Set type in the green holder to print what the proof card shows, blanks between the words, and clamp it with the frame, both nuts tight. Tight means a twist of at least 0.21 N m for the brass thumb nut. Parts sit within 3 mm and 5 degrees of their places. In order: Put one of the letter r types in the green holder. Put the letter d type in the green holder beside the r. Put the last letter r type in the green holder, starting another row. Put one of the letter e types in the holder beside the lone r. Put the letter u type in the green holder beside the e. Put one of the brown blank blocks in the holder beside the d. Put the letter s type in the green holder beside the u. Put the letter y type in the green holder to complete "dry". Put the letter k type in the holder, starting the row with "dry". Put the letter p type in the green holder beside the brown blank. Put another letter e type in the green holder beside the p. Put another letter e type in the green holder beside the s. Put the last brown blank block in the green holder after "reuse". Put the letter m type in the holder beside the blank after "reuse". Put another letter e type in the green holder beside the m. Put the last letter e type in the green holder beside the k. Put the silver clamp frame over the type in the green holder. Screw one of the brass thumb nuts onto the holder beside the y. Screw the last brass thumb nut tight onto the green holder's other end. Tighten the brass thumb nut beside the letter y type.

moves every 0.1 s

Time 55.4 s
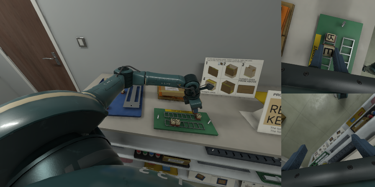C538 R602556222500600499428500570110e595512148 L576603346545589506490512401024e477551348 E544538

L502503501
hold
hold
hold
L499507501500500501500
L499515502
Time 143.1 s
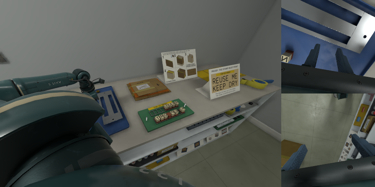C538 R602556222499600499428500570110e595511148 L424607360508600505564499423040e382538294 E544538

L443500503496456500500e495499479
L443499503497456500500e497499484
L443499502497456500500e498497488
L443499502497456501500e498500490
L442501503497456501500
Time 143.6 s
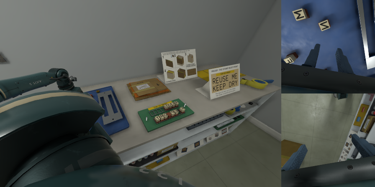C538 R602556222500600499428500570110e595512148 L396606361505600504599496487040e380538286 E544538

L442502504498457501500
L442502503498456501500
L443501501498456501500e501502507
L445501500498457502500e502503509
L451503501498461501500e502505516
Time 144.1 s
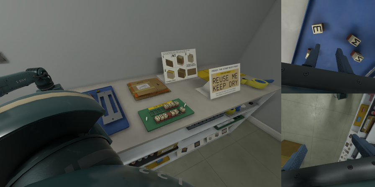C538 R602555222499600499428500570110e595511148 L363607361501600502573498568040e381537289 E544538

L458507503498468501500e504506519
L474512503499479501500
L487515502500489501500
L496509501500496501500
L499504500
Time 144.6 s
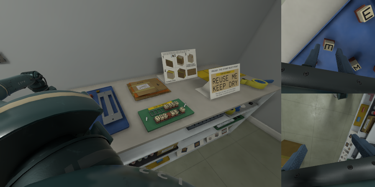C538 R602556222499600499428500570110e595512148 L353612362500600500551500586040e383541295 E544538

hold
L500500500
hold
L500504500
L500508501
L501512501500501500500
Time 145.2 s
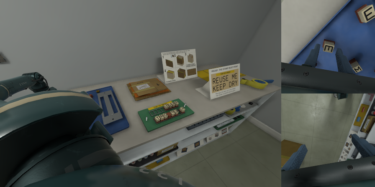C538 R602556222500600499428500570110e595512148 L353615362500600501552500586040e383541296 E544538

L501514500
L501512500
L500509501
L500505501
L500502500
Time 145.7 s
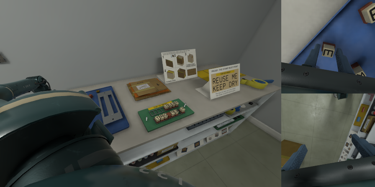C538 R602556222500600499428500570110e595512148 L353619362500600500552500585040e383543297 E544538

hold
L500500500500500500471
L500500500
hold
hold
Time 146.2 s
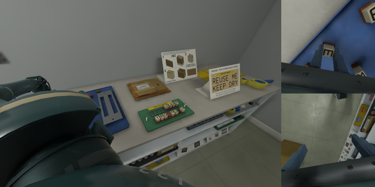C538 R602556222500600499428500570110e595512148 L353620362500600500553500585024e383543297 E544538

hold
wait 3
L500492500
L501483500
L508469500500503500500e496488491
L518460501501506500500e496486486
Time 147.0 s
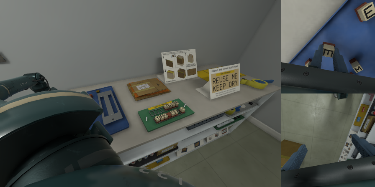C538 R602556222500600499428500570110e595511148 L355612362500600501554500584024e383540295 E544538

L535467501501512500500e496487482
L552482500502518500500
L561495500502522500500
L563499499502522499500
L564500500502522499500e499501495
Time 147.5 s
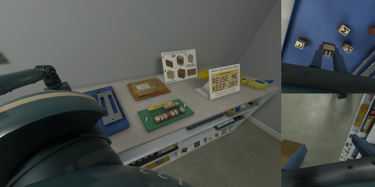C538 R602556222500600499428500570110e595512148 L380603362499600505577498563024e381535287 E544538

L564500499502522499500
L565500500502523499500
L562500501502522499500
L563500502502522499500e504504519
L563500501502522500500e505505522
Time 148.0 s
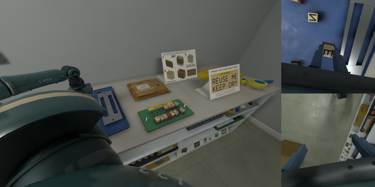C538 R602557222500600499428500570110e595512148 L414604363503600508596495527024e382536292 E544538

L562499501503522500500e508504527
L563499501503522500500e509503530
L563500501503522500500e513504535
L561500500503521501500
L562500499503521501500
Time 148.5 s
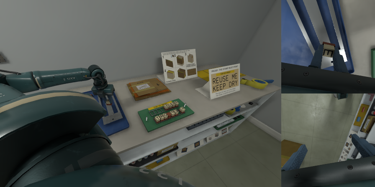C538 R602556222500600499428500570110e595511148 L446603363505599512599496487024e388537309 E544538

L563499499503522501500
L562498498503522501500
L561498497503522501500
L561498499504521502500
L562499501504521502500
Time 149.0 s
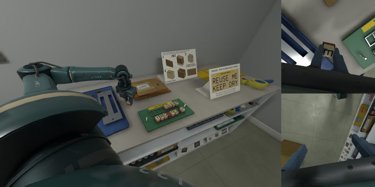C538 R602556222500600499428500570110e595511148 L480602363508599515586501449024e405540331 E544538

L563500501504522502500
L563501500504522501500e551503532
L563501499504522501500
L561500499504521501500
L558501498504520502500
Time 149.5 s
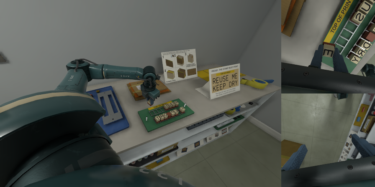C538 R602556222500600499428500570110e595511148 L513602363511598518559508420024e433542348 E544538

L552501499504518501500
L538504499502513501500
L523506500501508500500
L510506500501504500500
L503503500
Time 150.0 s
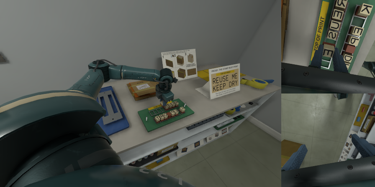C538 R602556222500600499428500570110e595511148 L531604362513597519541513410024e450544351 E544538

hold
hold
L500506500
L500513500500500499500
L501516500
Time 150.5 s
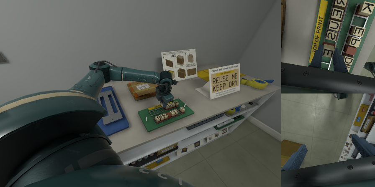C538 R602556222500600499428500570110e595511148 L531607362513597520541513410024e450545351 E544538

L501515500
L502512500
L502509501
L501506501
L500505500
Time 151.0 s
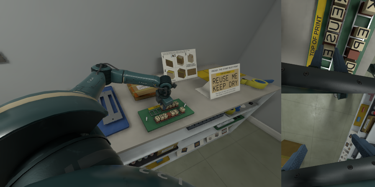C538 R602556222500600499428500570110e595511148 L532613362514597520541513410024e451548351 E544538

L499503497
L499502495499500501500
L500503497494500504500
L500505500488501508500
L501507502486501509500
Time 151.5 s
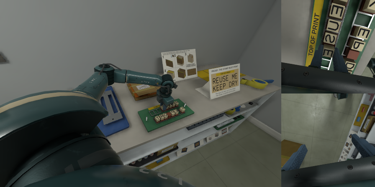C538 R602556222500600499428500570110e595511148 L532615362507599509539506408024e454548351 E544538

L501507503488500508500
L501504503493500504500
L500502502
hold
L500502501500500500500
hold
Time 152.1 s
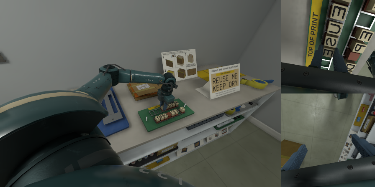C538 R602556222500600499428500570110e595511148 L533616363502600500539500408024e459549351 E544538

hold
L500502501500500500516
hold
hold
hold
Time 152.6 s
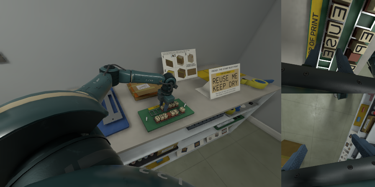C538 R602556222500600499428500570110e595511148 L533616363501600500539500408040e459549351 E544538

hold
hold
L500498500
L499491499
L497483500
L486476504500502500500
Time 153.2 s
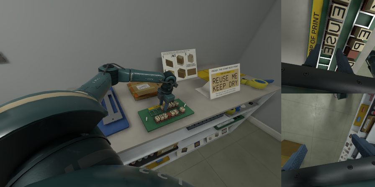C538 R602556222500600499428500570110e595511148 L532613363501600500539500408040e458548351 E544538

L472474508500504500500e472486500
L456483512500506500500e458488497
L444493515500507500500e449493493
L438500516499508501500e447496489
L439500517499508501500
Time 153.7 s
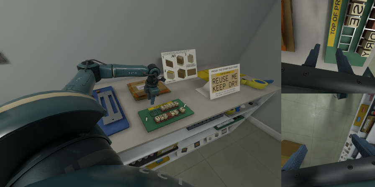C538 R602556222499600499428500570110e595512148 L509606369501600500529500404040e436543348 E544538

L439499517500508501500
L439499516500508500500
L437500516500508500500
L437501516500508500500
L436501516500508501500
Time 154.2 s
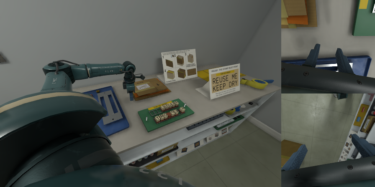C538 R602556222500600499428500570110e595512148 L476605378501600500514500401040e412541337 E544538

L438501515500508501500
L439502515500508500500
L439503516500508500500
L438502517500508500500
L435501518500508501500
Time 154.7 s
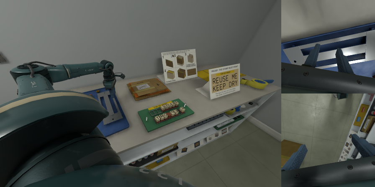C538 R602556222499600499428500570110e595512148 L443606387501600499500499400040e400539326 E544538

L436501518500508501500e489500489
L437501517500508500500e492502493
L437501517500508500500e497502496
L438502517501508501500
L442506516501508501500
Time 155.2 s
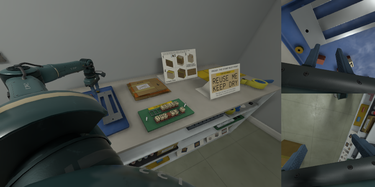C538 R602556222500600499428500570110e595511148 L409607396501600499486500401040e397539322 E544538

L448510515500507501500
L466514510500505501500
L484515506
L496510502
L499504501
